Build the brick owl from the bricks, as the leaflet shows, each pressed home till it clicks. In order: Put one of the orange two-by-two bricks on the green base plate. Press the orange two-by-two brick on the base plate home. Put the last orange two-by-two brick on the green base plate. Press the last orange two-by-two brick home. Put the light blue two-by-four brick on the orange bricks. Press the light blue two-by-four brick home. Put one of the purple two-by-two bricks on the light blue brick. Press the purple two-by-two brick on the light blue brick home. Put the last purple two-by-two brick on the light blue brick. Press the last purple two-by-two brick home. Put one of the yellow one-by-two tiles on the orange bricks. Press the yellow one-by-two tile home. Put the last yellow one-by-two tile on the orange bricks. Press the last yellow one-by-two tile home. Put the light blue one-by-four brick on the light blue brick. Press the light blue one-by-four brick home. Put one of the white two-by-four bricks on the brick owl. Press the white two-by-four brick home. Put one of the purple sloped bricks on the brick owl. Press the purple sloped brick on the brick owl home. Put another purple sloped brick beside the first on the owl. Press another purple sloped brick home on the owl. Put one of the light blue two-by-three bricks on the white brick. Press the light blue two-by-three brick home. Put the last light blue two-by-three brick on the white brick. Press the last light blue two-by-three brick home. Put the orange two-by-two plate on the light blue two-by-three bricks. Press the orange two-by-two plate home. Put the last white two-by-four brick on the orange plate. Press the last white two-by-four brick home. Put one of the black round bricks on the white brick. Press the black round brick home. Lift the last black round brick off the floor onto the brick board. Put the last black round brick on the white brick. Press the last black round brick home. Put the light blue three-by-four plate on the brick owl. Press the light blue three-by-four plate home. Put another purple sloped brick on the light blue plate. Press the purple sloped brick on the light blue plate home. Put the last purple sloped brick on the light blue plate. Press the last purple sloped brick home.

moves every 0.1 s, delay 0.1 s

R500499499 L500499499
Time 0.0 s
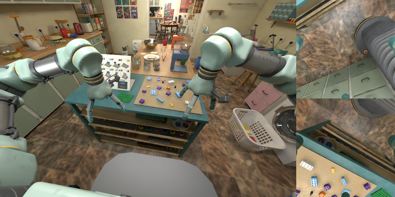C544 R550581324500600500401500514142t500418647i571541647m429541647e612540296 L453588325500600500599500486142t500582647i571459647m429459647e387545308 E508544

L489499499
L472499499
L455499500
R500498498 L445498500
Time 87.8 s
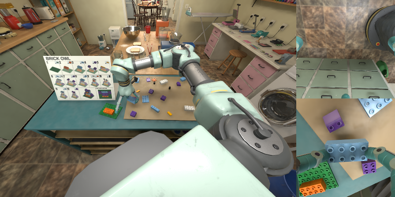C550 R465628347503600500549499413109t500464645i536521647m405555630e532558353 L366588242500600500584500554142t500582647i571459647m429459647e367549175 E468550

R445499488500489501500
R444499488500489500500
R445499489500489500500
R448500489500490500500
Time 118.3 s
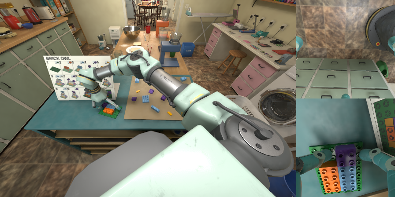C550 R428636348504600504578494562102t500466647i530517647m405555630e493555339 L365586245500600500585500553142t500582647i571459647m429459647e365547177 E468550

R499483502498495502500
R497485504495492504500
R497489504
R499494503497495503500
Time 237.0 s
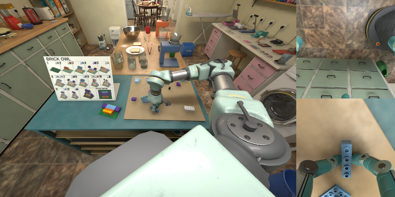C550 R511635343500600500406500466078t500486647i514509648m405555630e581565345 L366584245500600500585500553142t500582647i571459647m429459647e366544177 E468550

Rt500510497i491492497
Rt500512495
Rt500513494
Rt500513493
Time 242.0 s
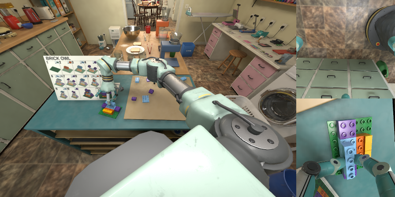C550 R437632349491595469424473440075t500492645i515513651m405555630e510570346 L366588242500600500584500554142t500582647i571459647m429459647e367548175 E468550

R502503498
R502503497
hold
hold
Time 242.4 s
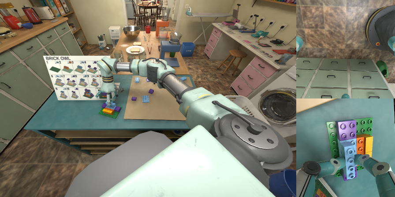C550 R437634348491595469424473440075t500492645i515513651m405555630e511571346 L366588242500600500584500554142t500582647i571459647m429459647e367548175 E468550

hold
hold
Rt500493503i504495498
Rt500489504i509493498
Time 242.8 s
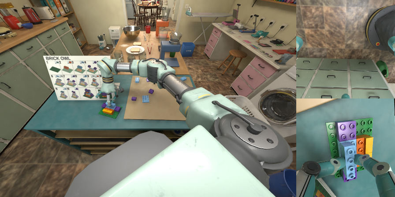C550 R437634348491595469424473440077t500491646i516513651m405555630e511571346 L366588242500600500584500554142t500582647i571459647m429459647e367548175 E468550

Rt500487505i511492498
Ri505493497
Rt500503499i494499497
Rt500508497i490502498
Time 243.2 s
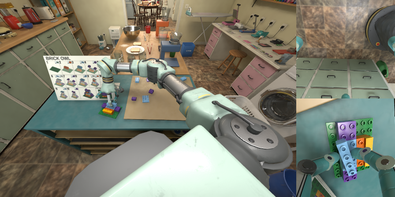C550 R437634348491595469424473440086t500480650i523504647m405555630e511571346 L366588242500600500584500554142t500582647i571459647m429459647e367548175 E468550

Rt500508497i491504500
Rt500508497i491503500
Rt500510496i489501499
Rt500511495i488498497
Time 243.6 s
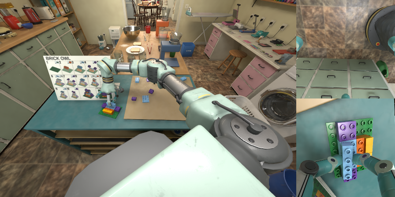C550 R437634348491595469424473440077t500488647i514513648m405555630e511571346 L366588242500600500584500554142t500582647i571459647m429459647e367548175 E468550

Rt500510495i489492495
Ri493485494
Rt500506496i495483494
hold
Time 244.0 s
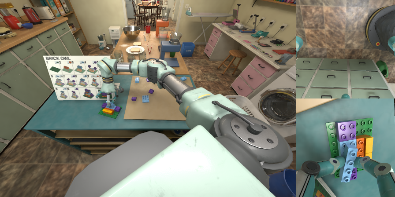C550 R437634348491595469424473440076t500489646i512513648m405555630e511571346 L366588242500600500584500554142t500582647i571459647m429459647e367548175 E468550

hold
R502499499501497500500
R502499498502493500500
R502499498502490499500
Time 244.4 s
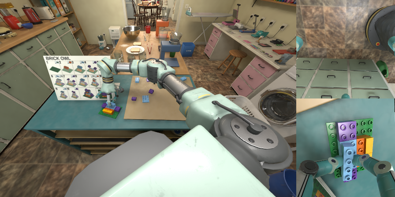C550 R438634348492595469426474438077t500488646i514511648m405555630e510571346 L366588242500600500584500554142t500582647i571459647m429459647e367548175 E468550

R501498498503488499500
R501498498503488498500
R501498497503488498500
R501499497503488498500
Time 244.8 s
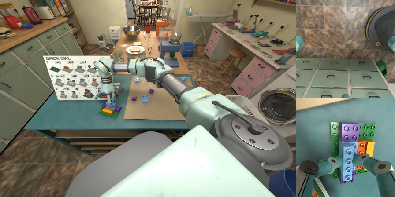C550 R438634348497596472434477429077t500488646i514511648m405555630e507569345 L366588242500600500584500554142t500582647i571459647m429459647e367548175 E468550

R501499497503488499500
hold
hold
hold
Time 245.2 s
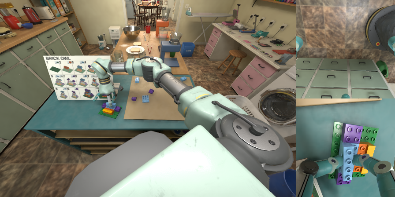C550 R438632348500597474440479423077t500488646i514511648m405555630e505565344 L364586244500600500585500553142t500582647i571459647m429459647e365547177 E468550

hold
hold
R502499499501503499500
R501499499502505499500
R501499500502508499500
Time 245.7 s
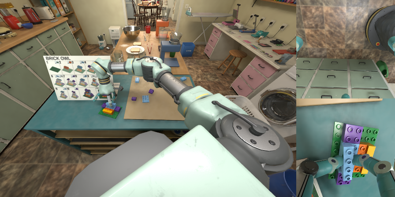C550 R438634347501597475440480423077t500488646i514511648m405555630e505567344 L366588242500600500584500554142t500582647i571459647m429459647e367548175 E468550

R501498500502509500500
R501499500502510500500
R501499499502509500500
R501499499502507500500
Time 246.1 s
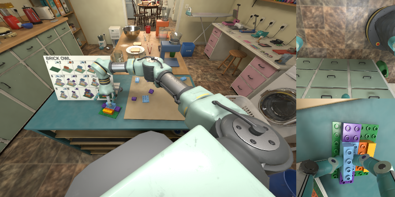C550 R437632349499597477431482429077t500488646i514511648m405555630e507566345 L365586244500600500585500553142t500582647i571459647m429459647e365547177 E468550

hold
hold
R502498499500500500500
hold
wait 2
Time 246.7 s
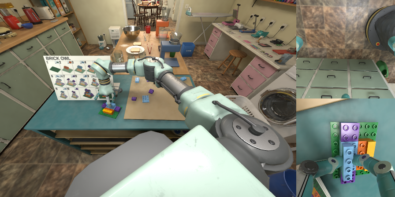C550 R437632348498597478429483432077t500488646i514511648m405555630e507566345 L364586244500600500585500553142t500582647i571459647m429459647e365547177 E468550

R501499500499501500500
R501499500499501501500
R501500499
hold
R502500499
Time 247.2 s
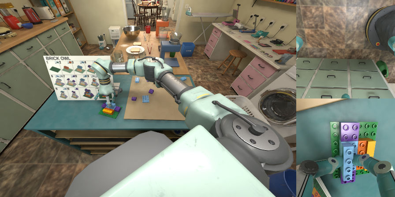C550 R437632349497597477429482432077t500488646i514511648m405555630e507566345 L364586244500600500585500553142t500582647i571459647m429459647e365547177 E468550

R502500499
R502501499
hold
hold
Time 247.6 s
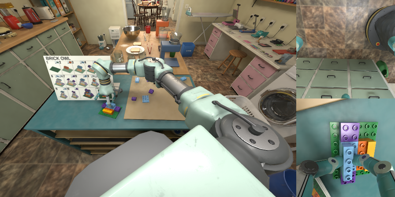C550 R437635347497597477430482431077t500488646i514511648m405555630e507568345 L366588242500600500584500554142t500582647i571459647m429459647e367548175 E468550

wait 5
R501499499
hold
hold
hold
Rt500491498i507504499
Rt500492498i506504499
Rt500492497i506504499
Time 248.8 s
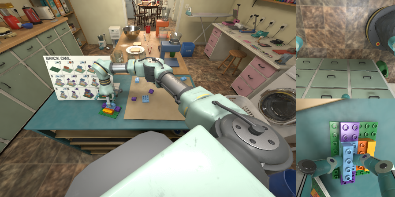C550 R437633348497597477429482432083t500482644i517513647m405555630e507567345 L364586244500600500585500553142t500582647i571459647m429459647e364547177 E468550

Rt500487500i508504500
Rt500491502i505501500
Rt500495503
Ri501499500
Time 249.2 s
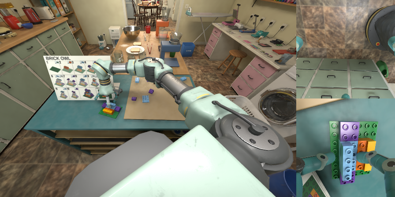C550 R437635347497597477430482431095t500472646i524515647m405555630e507569345 L366588242500600500584500554142t500582647i571459647m429459647e367548175 E468550

hold
Rt500500501
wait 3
R502494500
R502490500
R502485500
R502483499500499500500
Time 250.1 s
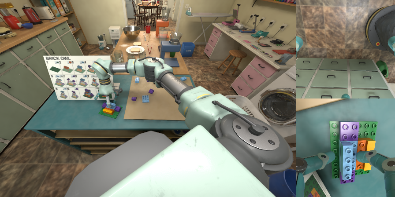C550 R437633347498597477430482431095t500472647i524514647m405555630e508567345 L366588242500600500584500554142t500582647i571459647m429459647e367548175 E468550

R502486499501493501500
R502490498501486502500
R502495498502481502500
R501496497503478502500
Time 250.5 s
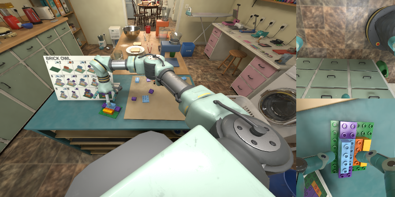C550 R437628348498597478435482426095t500472647i524514647m405555630e507563346 L364586244500600500585500553142t500582647i571459647m429459647e364547177 E468550

R501497498503477502500
R501498498503476502500
R501498498503476503500
R502498498504477503500
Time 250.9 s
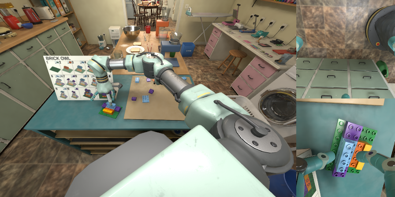C550 R437629347502598480457483411095t500472647i524514647m405555630e506562345 L366588242500600500584500554142t500582647i571459647m429459647e367548175 E468550

R502497498504477503500
R502497498504477503500
R502498498503477502500
R502498497503476502500
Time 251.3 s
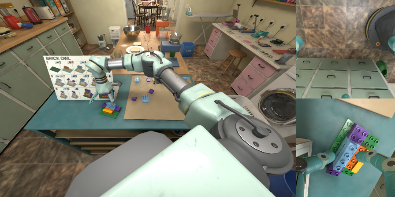C550 R437627348502599485480486403095t500472647i524514647m405555630e505559345 L365586244500600500585500553142t500582647i571459647m429459647e365547177 E468550

R501498497503476502500
R501497498503477503500
R502497498503477503500
R502497498503477503500
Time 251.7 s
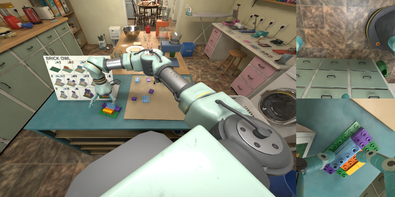C550 R437627347504599489505489401095t500472647i524514647m405555630e505557345 L364586244500600500585500553142t500582647i571459647m429459647e365547177 E468550

R502497498503477502500
R502497498503476502500
R502497498504476502500
R502497498504476503500
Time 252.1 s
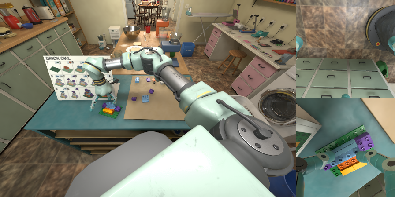C550 R437626347503600493531492405095t500472647i524514647m405555630e505555345 L364586244500600500585500553142t500582647i571459647m429459647e364547177 E468550

R502498498503477503500
R502498498503477503500
R502498498503477502500
R502497498503478502500
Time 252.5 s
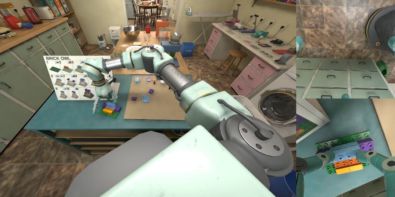C550 R438626347502600497554497416095t500472647i524514647m405555630e506553346 L365586245500600500585500553142t500582647i571459647m429459647e365547177 E468550

R502497498502484502500
hold
R501499499501496501500
hold
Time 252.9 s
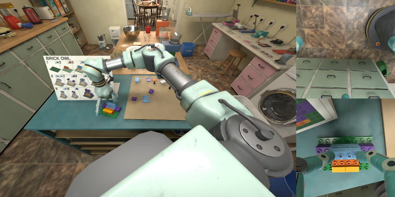C550 R438625346500600500567500426095t500472647i524514647m405555630e507552346 L364586244500600500585500553142t500582647i571459647m429459647e365547177 E468550

hold
hold
R502498499t500510500i492495500
Rt500507503i494496501
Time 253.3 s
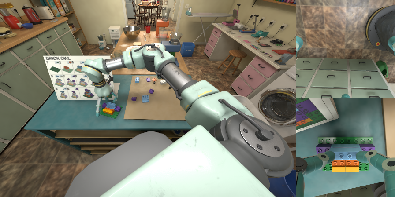C550 R437626346500600500568500427092t500474647i523514647m405555630e507552346 L364586244500600500585500553142t500582647i571459647m429459647e365547177 E468550

Rt500508502i494496501
Rt500512499i494496501
Rt500513497i493496500
Rt500509498i492495499
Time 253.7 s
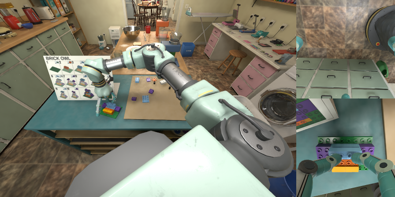C550 R438625346500600500568500426076t500488647i515509648m405555630e507552346 L364586244500600500585500553142t500582647i571459647m429459647e365547177 E468550

Ri492495498
hold
hold
hold
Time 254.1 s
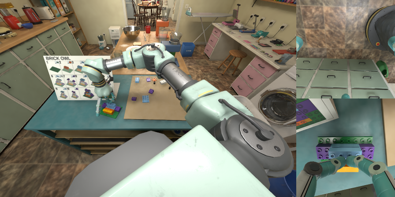C550 R438625346500600500568500426068t500492647i508504647m405555630e507552346 L364586244500600500585500553142t500582647i571459647m429459647e365547177 E468550

R501502500i499500500
R501504500
R501506500
R501505500
R501505500
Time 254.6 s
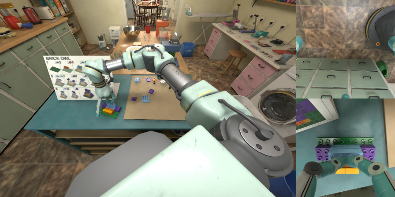C550 R437627346500600500568500426068t500492647i508505647m405555630e507553346 L364586245500600500585500553142t500582647i571459647m429459647e365547177 E468550

R501505500
R501505499
R502506499i499499500
R502507499i500498500
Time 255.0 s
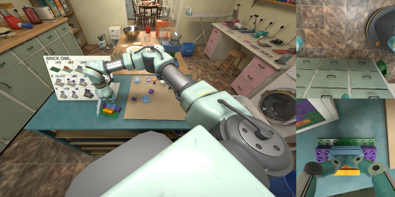C550 R437628347500600501568501426068t500492647i507505647m405555630e506554346 L364586244500600500585500553142t500582647i571459647m429459647e364547177 E468550

R502509499
R502509499i501498500
R502509499t500499500
R502510498t500498501i502497501
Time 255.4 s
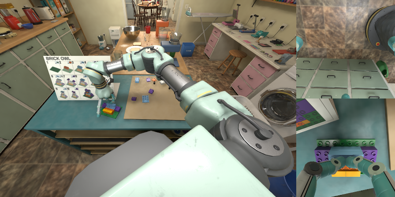C550 R437629347500600501568501426067t500493646i506504646m405555630e506555346 L364586245500600500585500553142t500582647i571459647m429459647e364547177 E468550

hold
Rt500498502i503497502
hold
Rt500498502i504497503
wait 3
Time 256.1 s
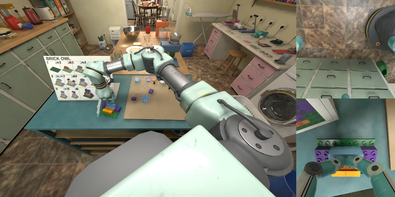C550 R437629347500600501567501426067t500492647i506503647m405555630e506555347 L364586245500600500585500553142t500582647i571459647m429459647e364547178 E468550

R501507499
R501504499
R501501499
R501498499t500500499i501501499
R502495499i502502499
R502492499i504504499
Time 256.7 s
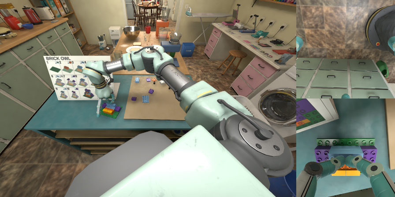C550 R437628347500600500568500426068t500491647i507504647m405555630e506554346 L364586245500600500585500553142t500582647i571459647m429459647e364547178 E468550

R501485496i501501499
R500481494i499499500
R500478492
R499477492
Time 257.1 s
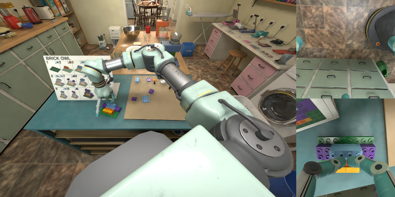C550 R437626344500600500569500427069t500492646i508505646m405555630e507553346 L366588242500600500584500554142t500582647i571459647m429459647e367548175 E468550

R499478492i499499500
R499478492
R500484494
hold
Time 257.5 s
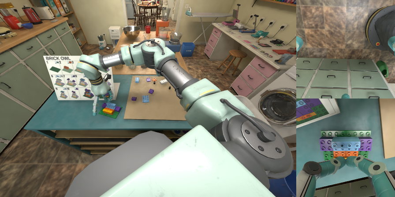C550 R436618343500600500568500426068t500492646i508505647m405555630e506547346 L364586245500600500585500553142t500582647i571459647m429459647e365547177 E468550

hold
hold
hold
Rt500491500i507504500
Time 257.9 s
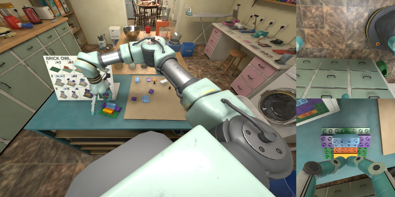C550 R436617343500600500568500426068t500492646i508505647m405555630e506546345 L364586245500600500585500553142t500582647i571459647m429459647e365547177 E468550

Rt500492499
Rt500489500
Rt500485502i508504500
Rt500484502i509505501
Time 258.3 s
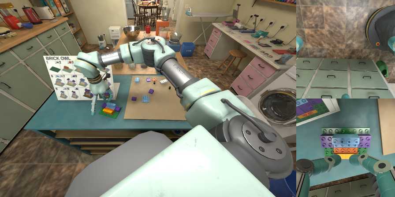C550 R436617343500600500568500426083t500478647i515509647m405555630e506546345 L365586245500600500585500553142t500582647i571459647m429459647e365547177 E468550

Rt500484501i509505501
Rt500484500i510506501
Rt500483500i510506501
Rt500484499i510506500
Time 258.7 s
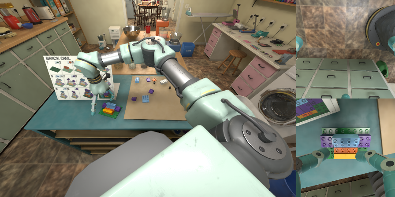C550 R436617343500600500568500426107t500456648i527516648m405555630e506546345 L364586245500600500585500553142t500582647i571459647m429459647e365547177 E468550

Ri510506500
Ri511506500
Ri511506499
Ri511506499
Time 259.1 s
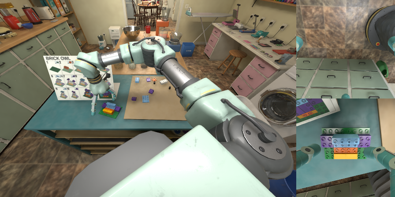C550 R436617343500600500568500426123t500446647i540523648m405555630e506546345 L364586245500600500585500553142t500582647i571459647m429459647e365547177 E468550

hold
R503498499t500501499
R509498499t500502499
R517498499t500503499
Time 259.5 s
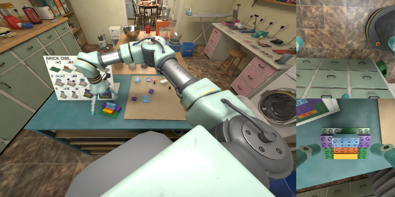C550 R437617343500600500568500426128t500447646i547527647m405555630e507546346 L364586244500600500585500553142t500582647i571459647m429459647e365547177 E468550

R527499498500499500500
R536499498t500502500
R546500497500498500500
R553500497500498500500
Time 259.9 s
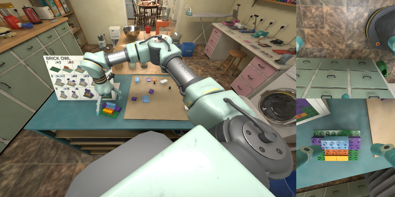C550 R446617342500600501568500427127t500450646i547527647m405555630e516546349 L365586245500600500585500553142t500582647i571459647m429459647e365547177 E468550

R558500497500497500500
R559500496e553503511
R560500496499497500500
R560500497
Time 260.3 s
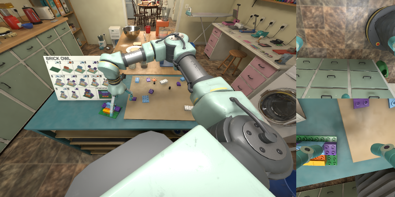C550 R464617341500600501570501429126t500450646i547527647m405555630e533546353 L364586245500600500585500553142t500582647i571459647m429459647e364546177 E468550

R560500497499497500500
R561499498
R561498498500497499500
R562499498
